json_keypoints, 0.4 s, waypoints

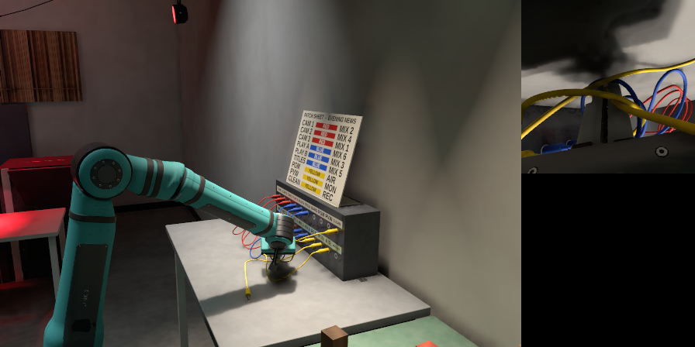R 652 393 30, 10 73 -67, -99 14 0, 3. Camera 386 -944 604, 15 97 -20, 99 -16 -1
{"arm": {"points": [639.3, 305.1, 110.5, 662.9, 391.6, 29.8, 640.5, 394.8, 29.9]}}

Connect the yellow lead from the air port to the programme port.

{"arm": {"points": [624.2, 193.4, 174.4, 645.9, 280.0, 93.5, 626.1, 282.7, 93.6]}}
